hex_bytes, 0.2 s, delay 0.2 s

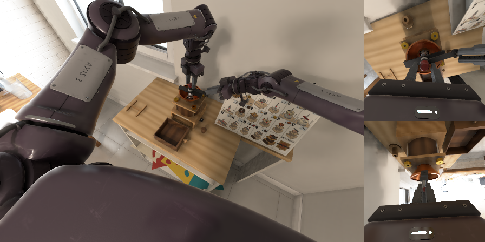R 131 455 482, -71 57 41, -50 0 -86, 10. L 45 452 530, 0 100 -1, 61 -1 -79, 34. Base. Head 20 56. Camera 713, 0 83 55, 100 0 0

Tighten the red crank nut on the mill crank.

800800800800800800E8F80080F7FC80C7FA2B0B01800800800800800
